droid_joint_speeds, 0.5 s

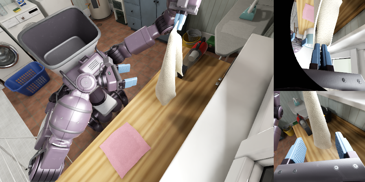R joints 132 64 -41 124 -103 56 -134, 588 29 406, 46 85 -25, 88 -48 -1, 71. L joints 153 75 -51 70 128 -114 156, 655 259 517, 8 -57 -82, 99 15 0, 3. Torso joints 77. Camera 879 -204 820, -43 37 -82, 76 64 -11

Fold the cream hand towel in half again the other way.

[-0.02, -0.08, 0.00, -0.01, -0.09, 0.08, 0.52, 0.28, 0.02, 0.05, -0.04, 0.02, 0.03, 0.01, -0.49, 0.96, 0.000]
